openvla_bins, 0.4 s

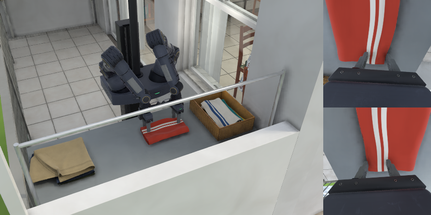R -92 119 2015, 3 82 57, 43 50 -75, 54. L 91 68 2080, 2 82 57, -44 -50 75, 54. Base. Camera 2143, 0 -80 -60

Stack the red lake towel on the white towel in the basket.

128 129 129 128 128 128 124 128 129 129 128 128 128 125 128 128 128
